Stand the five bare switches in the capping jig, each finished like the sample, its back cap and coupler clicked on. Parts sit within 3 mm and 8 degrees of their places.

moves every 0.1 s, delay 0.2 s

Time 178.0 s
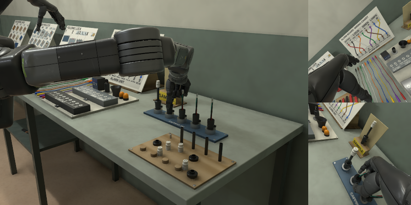C519 R514580496482598502527503596021t514522624i515572625m507544574r490540566l478539559e491519400 L382519584499600500426499432096t515512623i521394624m504394625r487393622l472396602e305522570

R499500499
hold
R499499499
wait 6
Rt500504500i500496500
hold
Ri500496500
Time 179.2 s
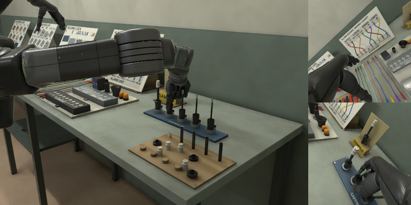C519 R514581496482598502527503596021t514522624i515572625m507544574r490540566l478539559e491520400 L382519584499600500426499432096t515512623i521394624m504394625r487393622l472396602e305522570

Rt500503500i500496500
Rt500503500i500496500
Rt500503500i500496500
Rt500501500i501500500
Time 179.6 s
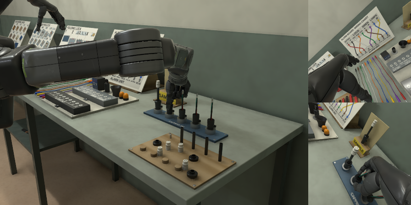C519 R514581496482598502527503596014t515527624i515567625m507544574r490540566l478539559e491520400 L382519584499600500426499432096t515512623i521394624m504394625r487393622l472396602e305522570

Rt501503499i501496499
Rt501507498i501492498m500500497r500500498l500500498
Rt501511497i501488497r500500497l501500497
Rm500500497
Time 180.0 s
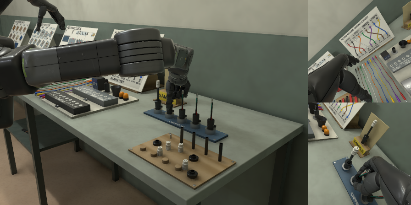C519 R514581496482598502527503596012t515528624i516566625m507544574r490540566l478539559e491520400 L382519584499600500426499432096t515512623i521394624m504394625r487393622l472396602e305522570

Rm500500497r500500497l501501497
R499498499m500500497r500500497
Rm500500497l500500498
Rm500500497r500500497l500500498
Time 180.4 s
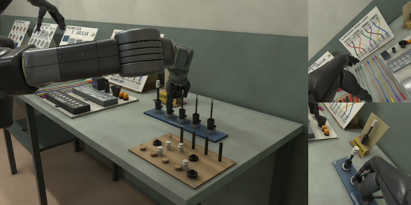C519 R514581496482598502527503596011t515529624i515564625m507544570r490540562l479540556e491520400 L382519584499600500426499432096t515512623i521394624m504394625r487393622l472396602e305522570

hold
R500498499m500500497r500501497l500501498
hold
R500497499m500500497l500501498
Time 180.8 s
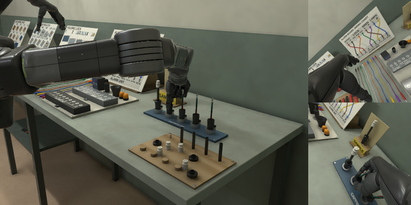C519 R514581496482598502527503596011t515529624i515564625m507544567r490540559l479540553e491520400 L382519584499600500426499432096t515512623i521394624m504394625r487393622l472396602e305522570

R500496499m500501498r500501499
R500495499
R499496500
R499497500r499501499l500501500
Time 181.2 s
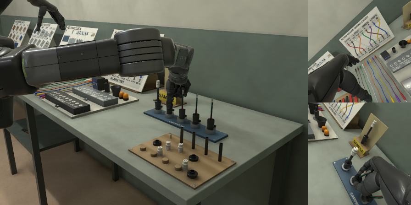C519 R514580496482598502527503596011t515529624i515564625m507545563r490541557l478541551e491519400 L382519584499600500426499432096t515512623i521394624m504394625r487393622l472396602e305522570

hold
R500498499
hold
hold
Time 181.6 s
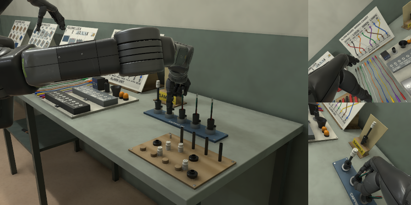C519 R514580496482598502527503596011t515529624i515564625m507545563r490542556l478542551e491519400 L382519584499600500426499432096t515512623i521394624m504394625r487393622l472396602e305522570

R499500499
R499501499
R499502499
R500502499
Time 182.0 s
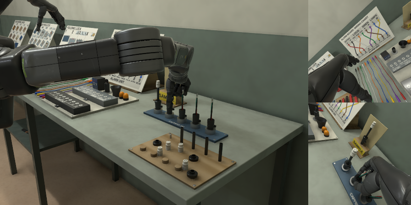C519 R514580496482598502527503596011t515529624i515564625m507545563r490542556l478542551e491519400 L382519584499600500426499432096t515512623i521394624m504394625r487393622l472396602e305522570

R500501499
R500500499
hold
hold
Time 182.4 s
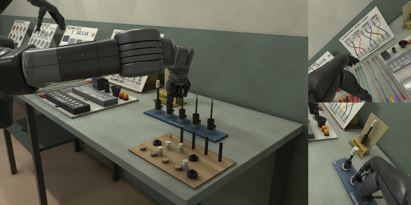C519 R514581496482598502527503596011t515529624i515564625m507545563r490542556l478542551e491520400 L382519584499600500426499432096t515512623i521394624m504394625r487393622l472396602e305522570

hold
Rt501505499i501495499
Rt500499500i500499500
Ri500501500
Rt500498500i500502500
Rt500498500i500502500
Rt500498500i500503500
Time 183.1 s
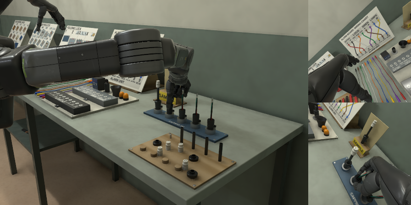C519 R514581496482598502527503596014t515527624i515566625m507545563r490542556l478542551e491520400 L382519584499600500426499432096t515512623i521394624m504394625r487393622l472396602e305522570

Rt500497500i500503500m500499502r500499501l500499501
Ri500503500m500499504r500500503l501498502
R499500500m499499507r500499503l500499502
Rm499499507r501497504l501498505
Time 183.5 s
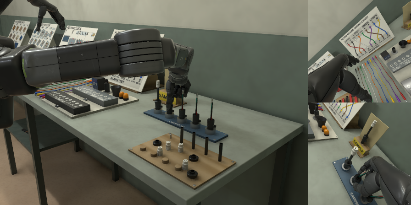C519 R514581496482598502527503596017t514525624i515569625m507545564r490542556l478542551e491520400 L382519584499600500426499432096t515512623i521394624m504394625r487393622l472396602e305522570

Rt501499500i500501500m500500506r500499506
Rm500500503l500500503
Rm500500502l500500503
Rr500500502l500500502
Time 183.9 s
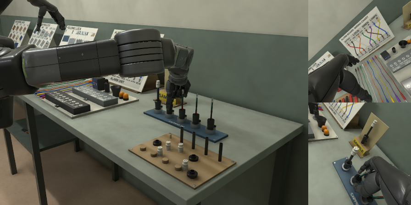C519 R514581496482598502527503596019t515523624i515571625m506543572r490539562l479539556e491520400 L382519584499600500426499432096t515512623i521394624m504394625r487393622l472396602e305522570

R500497499m500500501
R500496499l501500501
R500493499
R500492499
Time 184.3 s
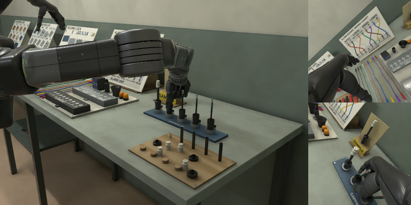C519 R514581496482598502527503596020t515523624i515572625m506543574r490540565l478539559e491520400 L382519584499600500426499432096t515512623i521394624m504394625r487393622l472396602e305522570

R499491499e499494501
R499492499
R499493499
R499497499
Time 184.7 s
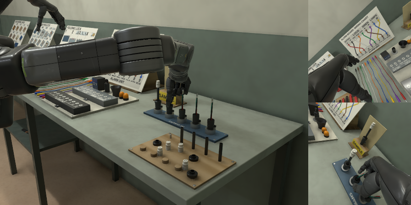C519 R514578496482598502527503596020t515523624i515572625m506543574r490540566l479539559e491519400 L382519584499600500426499432096t515512623i521394624m504394625r487393622l472396602e305522570

R500497499
hold
R500498499
hold
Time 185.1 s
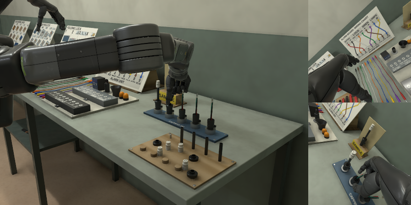C519 R514577496482598502527503596020t515523624i515572625m506543574r490540566l479539559e491518400 L382520584499600500426499432096t515512623i521394624m504394625r487393622l472396602e305522569

hold
R499490499t500501501i500497500
R499479499t500503501i500495500
R500464499t500504500i500495500
R501458497t500503500i500498500e496485498 Le500500501
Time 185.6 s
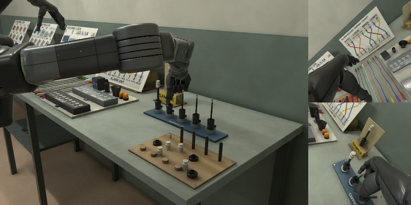C519 R514574496482598502527503596019t515523624i515570626m506543574r490540566l479539559e491517399 L382519584499600500426499432096t515512623i521394624m504394625r487393622l472396602e305522570

R502464486500502499500t500506499i500495499
R502477473500504498500t500502500i500498500
R503489461500506498500t500502499i500497499
R504497456500507498500t500505499i501494499m500500499r500500499l500500499
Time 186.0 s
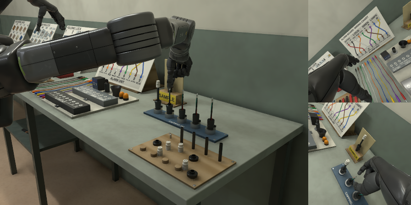C519 R515560493483598502529503596011t515528624i515565625m506543574r490540566l479539559e489512397 L382520584499600500426499432096t515512623i521394624m504394625r487393622l472396602e305522569

R504505454499507498500t500501500i500499500m500500501r500500501l500499500
R504510454499506498500t500504499i500496499m500500499r500500499l500500499
R504512455499506498500t499497501i499503501m500500501r500500501l500500501
R505512455500506498500
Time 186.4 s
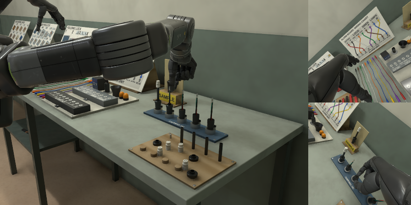C519 R516560475486599504538502592006t516531624i516562625m506543574r490540566l479539559e485515381 L382519584499600500426499432096t515512623i521394624m504394625r487393622l472396602e305522569

R505512455500506497500
R505512455499506497500t500499500
R505516459499506498500
R505521464499505498500
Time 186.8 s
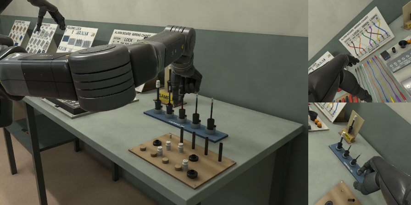C519 R519566457491599505546500589010t515529624i515564626m507543574r490540566l479539560e478523366 L382519584499600500426499432096t515512623i521394624m504394625r487393622l472396602e305522570

R502527478
R500530491500501500500
R500525500
R500517501
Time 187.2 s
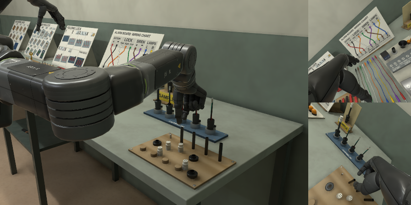C519 R520575444493600504551500586010t515529624i515564626m507543574r490540566l479539560e471531356 L382519584499600500426500432096t515512623i521394624m504394625r487393622l472396602e305522570

R499507500
hold
R499499500
hold
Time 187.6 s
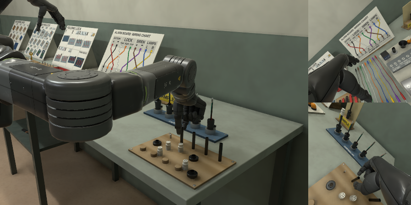C519 R520582444492600504551500586010t515529624i515564626m507543574r490540566l479539560e471532356 L382519584499600500426499432096t515512623i521394624m504394625r487393622l472396602e305522570

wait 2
R500499499
hold
R500499499
R500499499
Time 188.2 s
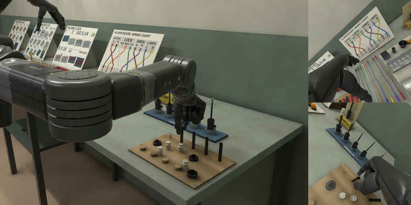C519 R520582445492600504551500586010t515529624i515564626m507543574r490540566l479539560e471532356 L382519584499600500426500432096t515512623i521394624m504394625r487393622l472396602e305522570

hold
hold
hold
Rt500505500i501494500
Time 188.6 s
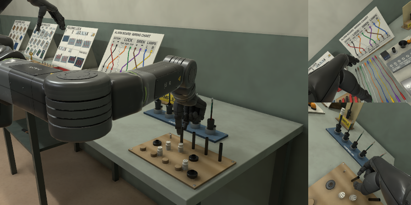C519 R520582444492600504551500586010t515529624i515564626m507543574r490540566l479539560e471532356 L382519584499600500426499432096t515512623i521394624m504394625r487393622l472396602e305522570

hold
Ri501494500
Rt500504500i500494500
Rt500504500i500494500
Rt500504500i501494499
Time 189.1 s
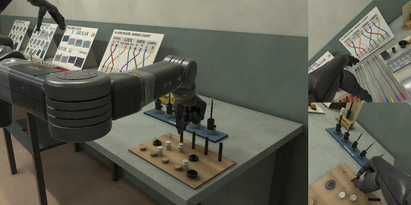C519 R520582444492600504551500586002t515534624i516558626m507543574r490540566l479539560e471532356 L382519584499600500426500432096t515512623i521394624m504394625r487393622l472396602e305522570

Rt500501500i501496499
Rt500506498i501493497m500500498r500500498l500500498
Rt501506498m500500497r500500497
Rt501508498i501493498m500500497r500500497l501500497
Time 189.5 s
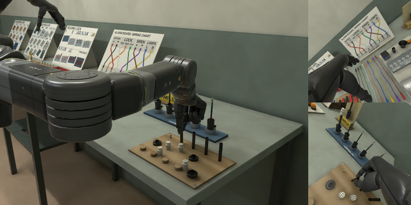C519 R520582444492600504551500586000t515535625i516555626m506543574r490540566l479539560e471532356 L382519584499600500426500432096t515512623i521394624m504394625r487393622l472396602e305522570

Rm500500497r500500497
Rt501507498m500500497r500500497l501501497
Rm500500497r500500497
R499498500
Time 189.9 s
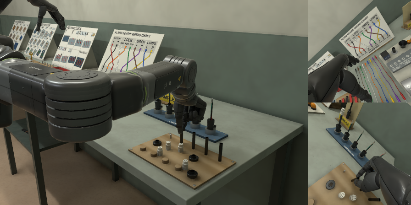C519 R520582444492600504551500586000t515536625i516555626m507543570r490540562l479539557e471532356 L382519584499600500426500432096t515512623i521394624m504394625r487393622l472396602e305522570

R500490500m500501498r500501498l500501499
R500480500
R500468500
R499460501
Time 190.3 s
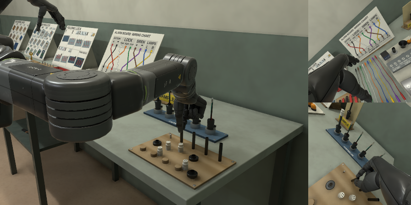C519 R521579444492600505551500586000t515536624i516555626m507544567r490541560l479540554e471532356 L382519584499600500426499432096t515512623i521394624m504394625r487393622l472396602e305522570

R498459509
R496463518
R495470530
R494476537
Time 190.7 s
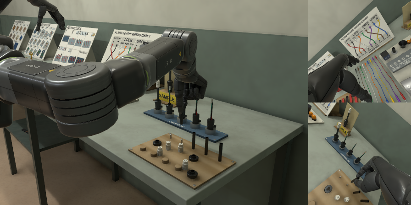C519 R520564447493600505551500586000t515536624i516555626m507544567r490541559l479541554e472530357 L382519584499600500426500432096t515512623i521394624m504394625r487393622l472396602e305522570

R494480541e517478528
R494480540
R493480540
R493482539
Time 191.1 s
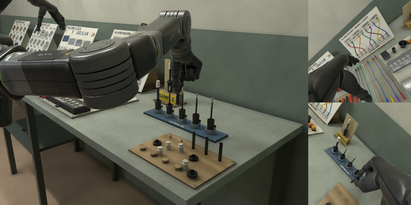C519 R518555462492600504551500586000t515536624i516555626m507544567r490541559l479541554e479522367 L382519584499600500426500432096t515512623i521394624m504394625r487393622l472396602e305522569

R494481539e510479532
R494480539
R493484541
R493491540
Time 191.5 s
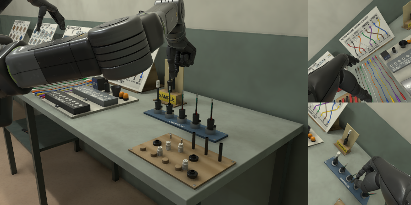C519 R516547478492600504551500586000t515536624i516555626m507544567r490541559l479541554e484514380 L382520584499600500426499432096t515512623i521394624m504394625r487393622l472396602e305522569

R494501535
R496508526
R498512514
R500511504
